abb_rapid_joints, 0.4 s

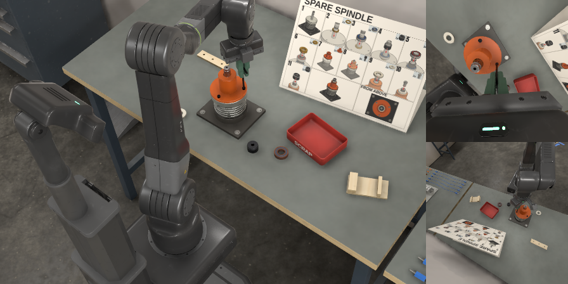R joints -20 19 87 0 74 139, 484 83 193, 0 0 -100, 87 -49 0, 4. Torso joints 421. Base. Camera -405 -671 1349, 43 45 -78, 64 -77 -9
MoveAbsJ [-19.9,19.2,86.8,-0.2,74.0,139.1], vmax, fine, tool0;
g_MoveTo 4.4;
Set_torso [421.0];
Set_base [0.0,0.0,0.0];

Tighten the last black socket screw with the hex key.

MoveAbsJ [-20.1,19.0,87.3,-0.2,73.8,162.2], vmax, fine, tool0;
g_MoveTo 0.1;
Set_base [-0.1,0.0,0.0];
